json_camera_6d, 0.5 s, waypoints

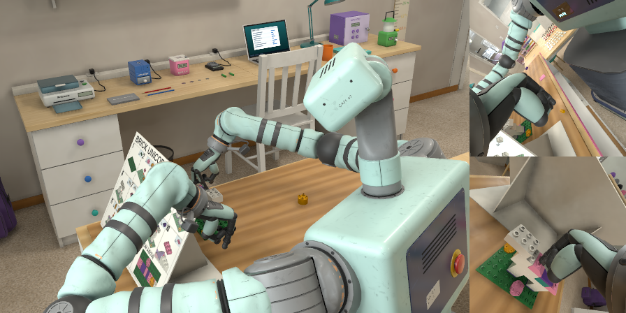R -84 90 1324, 3 90 44, -88 23 -41, 0, tips 18 37 67, 15 35 103, 5 37 63. L -22 179 954, 7 89 46, -84 30 -46, 0, tips 18 -37 67, 15 -40 105, 5 -37 63. Base. Camera 797, -4 -89 -45
{"right": {"position": [-0.084, 0.090, 1.324], "rotation": [0.468, 0.381, -0.798, -0.884, 0.228, -0.409], "gripper": 0.000, "thumb": [0.018, 0.037, 0.067], "index": [0.015, 0.035, 0.103], "middle": [0.005, 0.037, 0.063]}, "left": {"position": [-0.022, 0.179, 0.954], "rotation": [0.541, 0.355, -0.763, -0.839, 0.298, -0.456], "gripper": 0.000, "thumb": [0.018, -0.037, 0.067], "index": [0.015, -0.040, 0.105], "middle": [0.005, -0.037, 0.063]}, "base": [0.000, 0.000, 0.000]}

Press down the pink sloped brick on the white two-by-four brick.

{"right": {"position": [-0.083, 0.068, 1.315], "rotation": [0.468, 0.381, -0.797, -0.883, 0.232, -0.407], "gripper": 0.000, "thumb": [0.018, 0.037, 0.068], "index": [0.014, 0.042, 0.105], "middle": [0.005, 0.037, 0.063]}, "left": {"position": [-0.023, 0.178, 0.955], "rotation": [0.547, 0.351, -0.760, -0.835, 0.294, -0.465], "gripper": 0.000, "thumb": [0.018, -0.038, 0.067], "index": [0.015, -0.040, 0.105], "middle": [0.005, -0.037, 0.063]}, "base": [0.000, -0.001, 0.000]}
